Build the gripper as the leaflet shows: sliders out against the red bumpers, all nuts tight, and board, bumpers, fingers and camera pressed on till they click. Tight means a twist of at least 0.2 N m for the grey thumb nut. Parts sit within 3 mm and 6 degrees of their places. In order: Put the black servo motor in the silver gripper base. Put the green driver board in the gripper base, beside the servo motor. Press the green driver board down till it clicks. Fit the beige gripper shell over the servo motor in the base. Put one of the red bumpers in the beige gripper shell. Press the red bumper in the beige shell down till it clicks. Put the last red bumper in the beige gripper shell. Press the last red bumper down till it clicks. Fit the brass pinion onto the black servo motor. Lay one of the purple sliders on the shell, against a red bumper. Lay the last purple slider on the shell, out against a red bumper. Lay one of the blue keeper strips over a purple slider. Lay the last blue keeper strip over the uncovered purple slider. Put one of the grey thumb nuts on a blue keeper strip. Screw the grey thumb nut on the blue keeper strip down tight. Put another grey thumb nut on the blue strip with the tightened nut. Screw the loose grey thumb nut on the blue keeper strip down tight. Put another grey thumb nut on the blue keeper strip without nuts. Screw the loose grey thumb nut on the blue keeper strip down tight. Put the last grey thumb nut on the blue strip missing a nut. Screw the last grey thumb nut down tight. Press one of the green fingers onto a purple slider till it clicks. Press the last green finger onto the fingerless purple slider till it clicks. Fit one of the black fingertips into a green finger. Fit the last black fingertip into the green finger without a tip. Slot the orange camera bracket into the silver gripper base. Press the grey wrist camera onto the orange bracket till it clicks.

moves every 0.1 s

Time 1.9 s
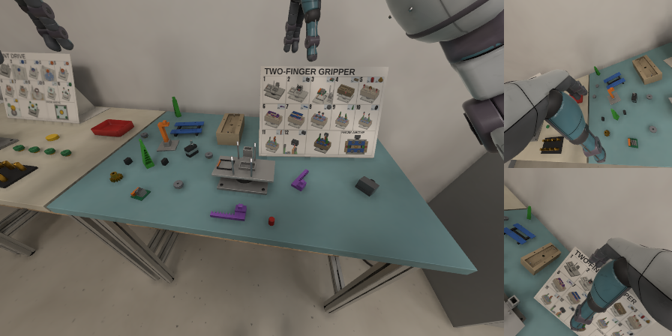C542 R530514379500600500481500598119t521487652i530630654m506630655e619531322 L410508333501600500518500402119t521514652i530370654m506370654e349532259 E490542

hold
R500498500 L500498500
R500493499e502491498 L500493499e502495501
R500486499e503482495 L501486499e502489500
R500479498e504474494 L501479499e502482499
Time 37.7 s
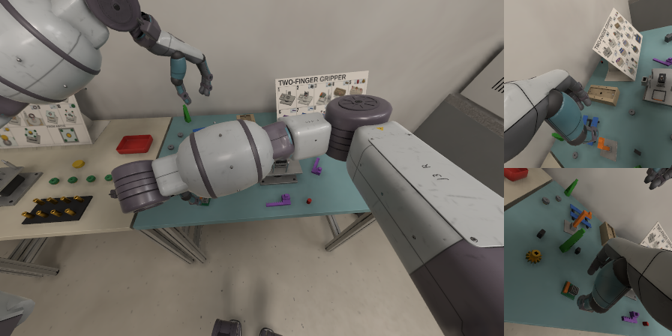C551 R457621324518598503513495599034t521521653i521595655m508554593e554557325 L455565379500600499442500419050t521478653i530407654m506407654e353553298 E511551

hold
hold
hold
L501500501
L501500501
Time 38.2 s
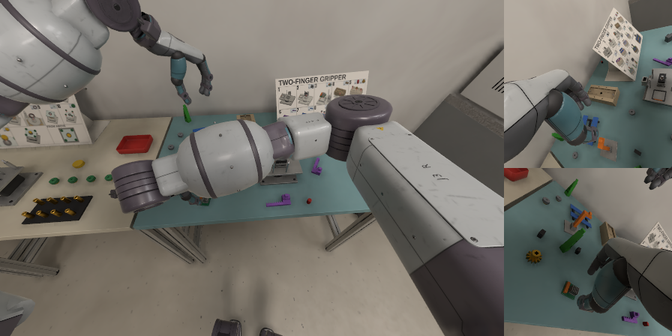C551 R457621324518598503513495599034t521521653i521595655m508554593e554557325 L456565379500600499442500419050t521478653i530407654m506407654e353553298 E511551

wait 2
Rt500502500i500498500
R500502500t500505500i500495500
R500511500t500505500e502517497
R501521500t500505500i500494500e503533494
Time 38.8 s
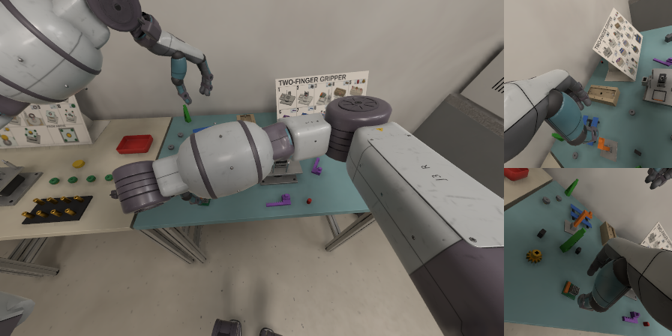C551 R457622324518598503513495599029t521524653i522592655m508554593e555559325 L456565379500600499442500419050t521478653i530407654m506407654e353553299 E511551

R501525499t500504500e504542491
R501523500t501505499i501494499m500500499e504539490
R500518500t500501500i500498500m500501500e503530490
R500514499t500501500i500498500m500501500e502522493
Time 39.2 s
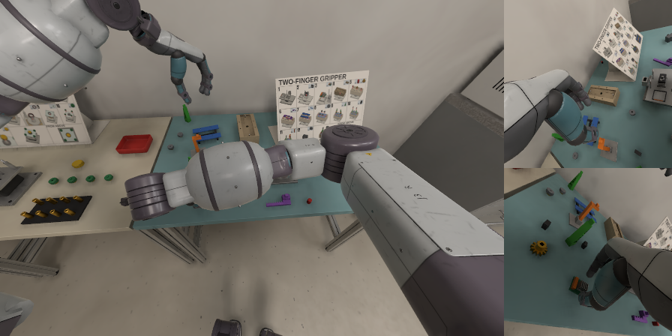C551 R457631323518598502513495599021t522529653i522586654m508554592e556574321 L456565379500600499442500419050t521478653i530407654m506407654e353553299 E511551

R500507499t500505499i500494499m500500498e501511496
Rt500501500i500501500m500500501
Rt500499500i500502500m500500501
hold
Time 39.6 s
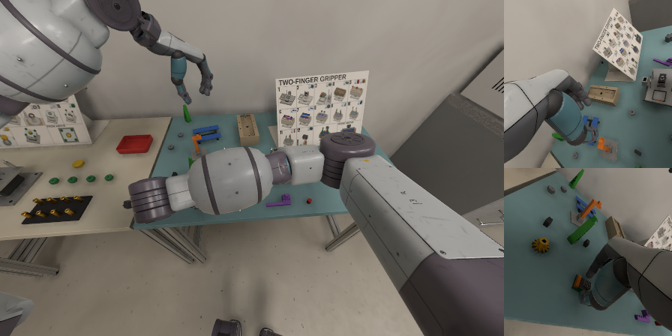C551 R457633323518598503513495599020t521530653i523586655m509555593e556576320 L456565379500600499442500419050t521478653i530407654m506407654e353553299 E511551

hold
Rt500503500i500497500
Rt500505500i500496500
Ri500496500
Rt500504500i500496500
